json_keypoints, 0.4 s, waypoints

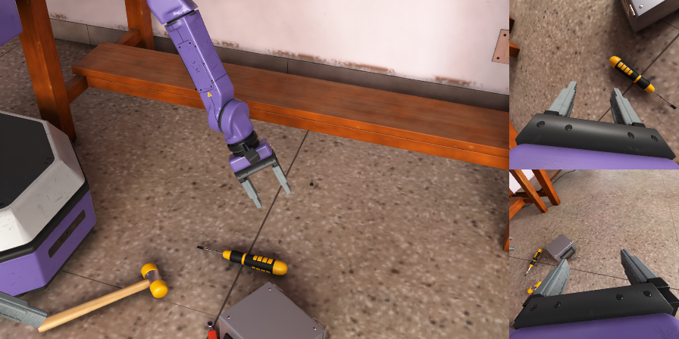R 529 -423 397, 77 29 -57, 34 -94 -1, 94. L 656 220 169, 52 -9 -85, -79 -43 -44, 63. Camera 937 -729 1029, -25 74 -62, 94 33 1
{"right": {"points": [436.4, -457.0, 465.3, 509.6, -369.0, 397.8, 548.3, -476.2, 396.3]}, "left": {"points": [593.6, 230.1, 270.9, 623.2, 201.7, 150.7, 688.7, 237.3, 187.1]}}

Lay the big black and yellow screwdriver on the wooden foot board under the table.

{"right": {"points": [436.4, -456.8, 465.6, 509.6, -368.9, 398.0, 548.3, -476.2, 396.7]}, "left": {"points": [563.8, 166.0, 230.3, 612.8, 116.3, 124.3, 647.3, 190.6, 137.9]}}
